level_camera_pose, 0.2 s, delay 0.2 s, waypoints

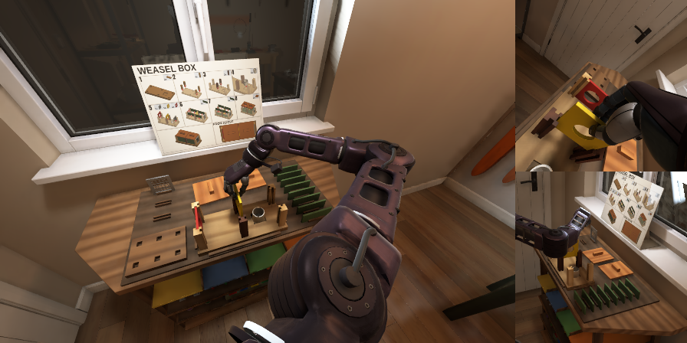R -63 409 366, -4 100 -2, -95 -4 -31, 3, tips 13 30 104, 20 46 106, 6 46 105, -8 35 49, -18 34 44. Base. Head -59 41. Camera 587, 0 65 76, 100 0 0
R484602342496600498405496469003t500500500i500500500m500500500r500500500l500500500 B500500500 E500500

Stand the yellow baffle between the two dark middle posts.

R484616342496600498405496469000t501509497i499495498m500495498r500499501 B500500501
